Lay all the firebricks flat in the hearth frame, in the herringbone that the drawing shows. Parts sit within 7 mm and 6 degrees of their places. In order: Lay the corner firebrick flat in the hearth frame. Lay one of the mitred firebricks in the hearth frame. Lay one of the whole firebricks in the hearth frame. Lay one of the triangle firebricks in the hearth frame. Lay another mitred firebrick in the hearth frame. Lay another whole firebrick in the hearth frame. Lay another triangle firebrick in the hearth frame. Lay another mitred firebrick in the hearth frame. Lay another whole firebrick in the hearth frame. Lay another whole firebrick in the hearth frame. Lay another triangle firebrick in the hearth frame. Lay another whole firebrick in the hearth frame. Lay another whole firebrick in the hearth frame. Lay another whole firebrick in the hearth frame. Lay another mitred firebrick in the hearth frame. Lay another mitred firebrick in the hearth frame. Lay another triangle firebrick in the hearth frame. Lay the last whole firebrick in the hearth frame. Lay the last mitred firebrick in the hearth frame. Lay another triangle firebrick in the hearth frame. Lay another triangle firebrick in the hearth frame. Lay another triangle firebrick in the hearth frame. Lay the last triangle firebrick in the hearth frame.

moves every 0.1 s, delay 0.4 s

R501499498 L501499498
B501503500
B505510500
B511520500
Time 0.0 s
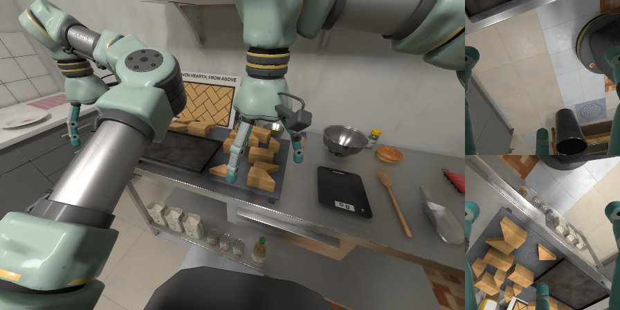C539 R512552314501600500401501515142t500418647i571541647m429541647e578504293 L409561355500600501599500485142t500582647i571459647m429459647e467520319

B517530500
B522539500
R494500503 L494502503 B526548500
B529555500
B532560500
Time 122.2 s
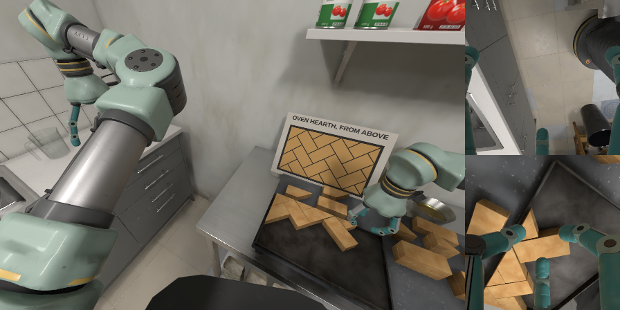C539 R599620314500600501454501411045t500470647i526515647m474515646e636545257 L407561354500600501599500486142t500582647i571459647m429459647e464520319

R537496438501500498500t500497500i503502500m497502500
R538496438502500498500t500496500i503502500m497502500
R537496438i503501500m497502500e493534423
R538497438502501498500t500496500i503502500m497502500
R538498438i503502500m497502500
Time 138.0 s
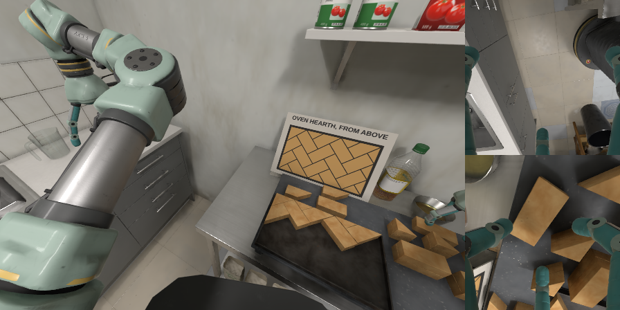C539 R664623315504600507439507421075t500454646i540523646m460523646e640550245 L406561355500600501599500486142t500582647i571459647m429459647e464520319

hold
hold
R499499499
hold
hold
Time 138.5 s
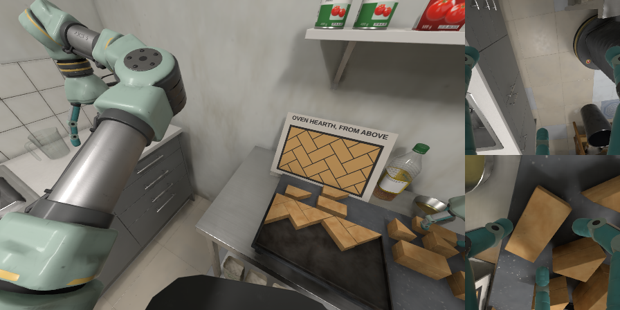C539 R665630315504600506438507422076t500454646i540523646m460523646e639553247 L406561354500600501599500486142t500582647i571459647m429459647e464520319

R498499499
R498501500
R498503500
R498503501
R498504500
R498504499
R498505498
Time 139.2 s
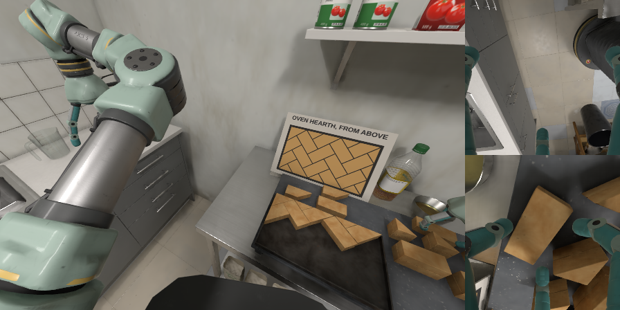C539 R665631315504600507438508422076t500454646i540523646m460523646e639553247 L406561355500600501599500486142t500582647i571459647m429459647e464520319

R498504498
R498504498
R498504499
R498505499
R499505499
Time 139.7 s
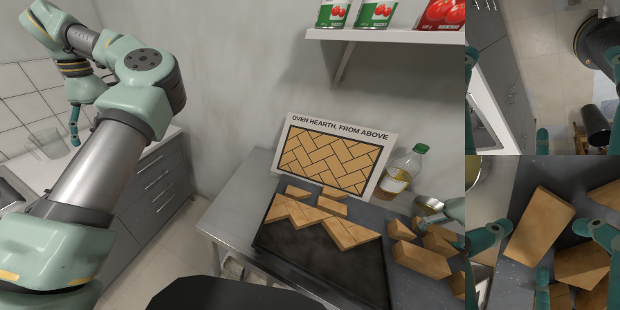C539 R665633315504600506438508422076t500454646i540523646m460523646e639554248 L406561355500600501599500486142t500582647i571459647m429459647e464520319

hold
R499501499
hold
hold
hold
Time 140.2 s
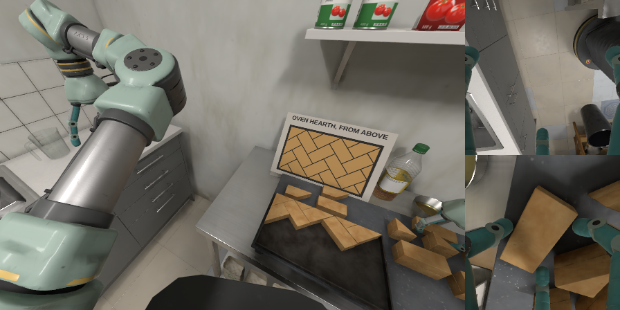C539 R665636316504600506438508422076t500454646i540523646m460523646e639555248 L406561355500600501599500486142t500582647i571459647m429459647e464520319

Rt500505500i496497500m504498500
hold
Rt500505500i496497500m504498500
Rt500499500i496498500m504498500
Ri496498500m504498500
Ri501500500m504498500
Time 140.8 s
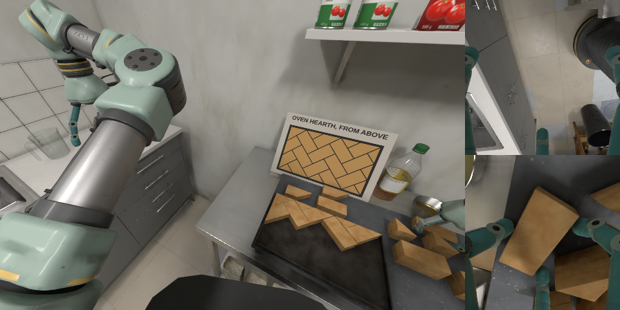C539 R665636316504600507438508422072t500456646i538522646m462522646e639555249 L406561355500600501599500486142t500582647i571459647m429459647e464520319

Rm504497500
Ri502501500m504497500
Rm504497500
Rt500501500i499499500m501499500
Rt500505499i494496499m505496498
Rt500509499i489494498m509494497
Rt500511498i487493497m512492496
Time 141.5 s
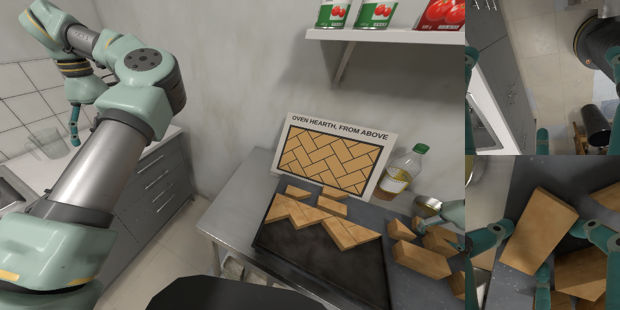C539 R665636316504600507438508422066t500456647i536521646m468519647e639555249 L406561355500600501599500486142t500582647i571459647m429459647e464520319

Ri491494498
Rt500513497i493493498m509491497
Ri496493499m507491498
Rt500513498i496492499m506490498
hold
hold
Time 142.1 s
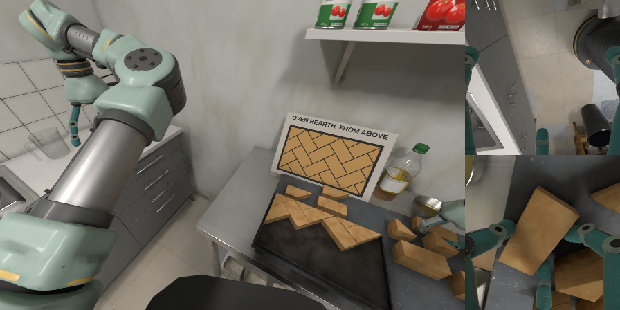C539 R665636316504600507438508422054t500458646i527518645m475518645e639555249 L406561355500600501599500486142t500582647i571459647m429459647e464520319

R499495498i497491498m505489497
R499490498
R500482498
R500473499t500513497i497492498m504489497
R498464498
R494458498500499499500
R481460498500495499500i498492498m503489498
R465468499500491500500
R448480499500486500500
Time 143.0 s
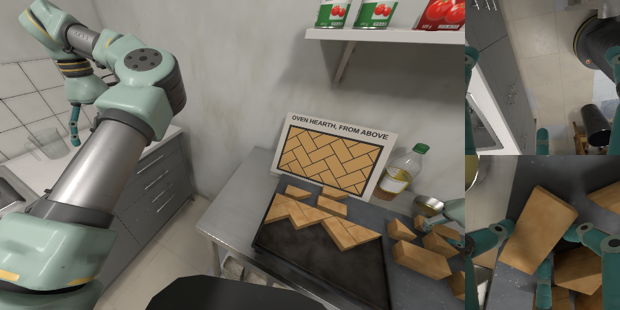C539 R665633315504600506438508422054t500457647i528517646m475517646e639554247 L406561355500600501599500486142t500582647i571459647m429459647e463520319

R436490498500483500500i500492499m503490498e501492492
R428496497500481500500e501495495
R425498496500480500500
R423498496500480500500
R423498497500479500500
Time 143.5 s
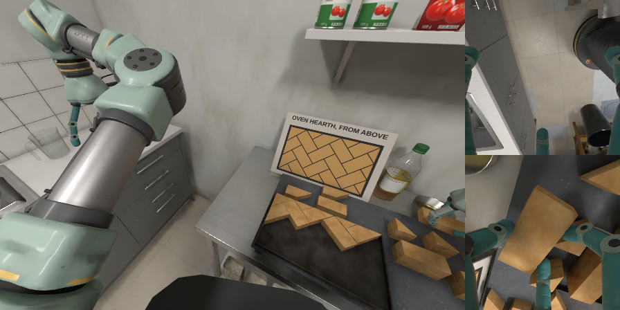C539 R658621315504600507443508418054t500457647i527517646m475516646e640549243 L406561354500600501599500486142t500582647i571459647m429459647e463520319

R423499498500479501500
R423500498500479501500
R422501499500479501500e491494530
R421500499500479500500
R423500498500480500500
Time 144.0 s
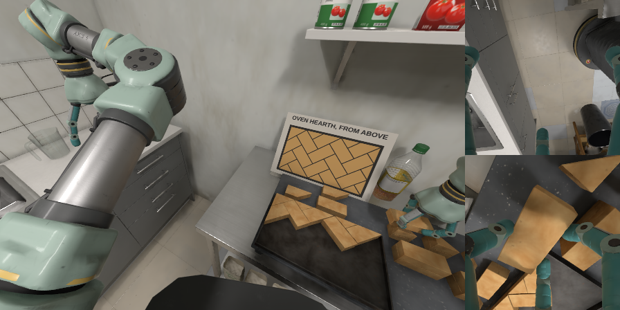C539 R631621314503600508465508407054t500456647i528516646m475516646e640548241 L406561354500600501599500486142t500582647i571459647m429459647e464520319

R426500497500480500500
R430499495500481501500
R433498495500482501500
R439497495500483501500
R444498495500485500500e480495538
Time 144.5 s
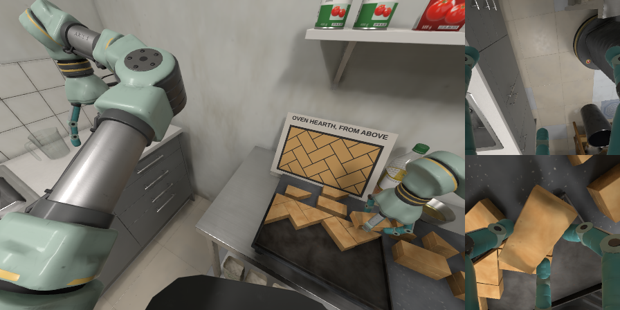C539 R600622314501600508494508400054t500456647i528516646m475516646e637546253 L406562355500600501599500486142t500582647i571459647m429459647e464520319

R451499495500486500500e480495535
R456501494500488500500e480497532
R464505495500490500500e483501527
R471509496500492500500e485505523
R481511497e489507517
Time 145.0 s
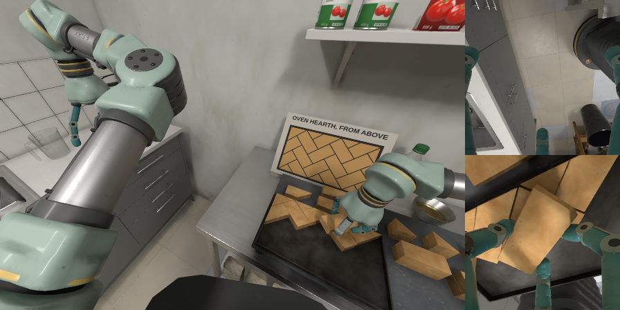C539 R579622313499600507515508401054t500456647i528516646m475516646e632545264 L407562354500600501599500486142t500582647i571459647m429459647e464520319

R488512498500497501500e492508512
R494510499
R497507499
R499504499
hold
